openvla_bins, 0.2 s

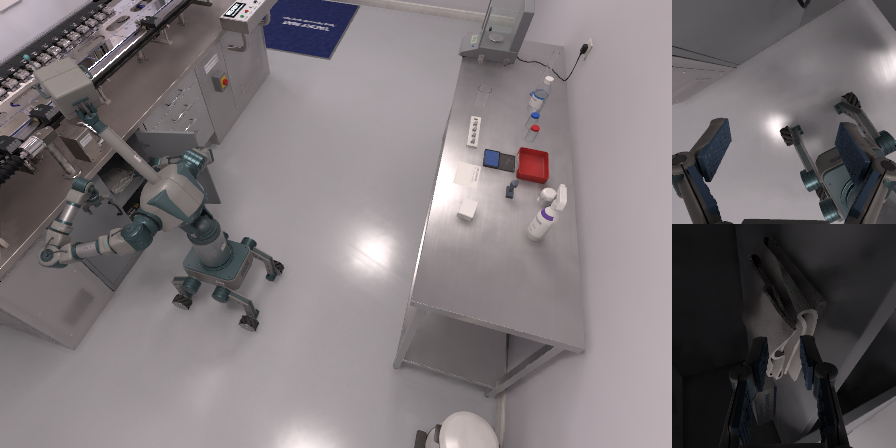R -1260 -305 2378, -90 24 36, 43 53 73, 30. L -1139 -82 1867, -19 39 90, 76 -53 38, 94. Base. Camera 2213, 0 -58 -81

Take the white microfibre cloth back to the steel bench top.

151 130 107 128 128 118 80 128 128 128 128 128 128 249 128 128 128
